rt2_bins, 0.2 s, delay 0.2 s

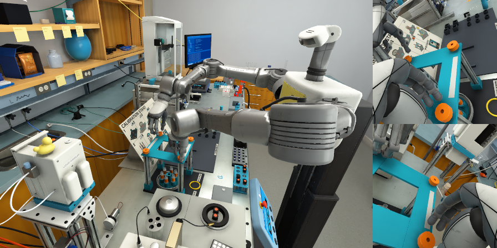R 699 -21 247, 1 0 -100, 45 89 0, 39, tips 14 23 134, 26 78 135, 7 78 135, -11 44 71. L 581 170 243, -1 2 -100, -35 94 2, 39, tips 14 -23 134, 26 -79 136, 6 -79 135, -11 -43 71. Base. Camera 527 830 731, 4 -89 -46, -100 -6 3

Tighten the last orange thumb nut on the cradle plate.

0 129 128 128 128 128 188 159 128 128 128 128 128 128 128 128 128 128 128 128 128 128 128 128 129 190 159 128 128 128 128 128 128 128 128 128 128 128 128 128 128 128
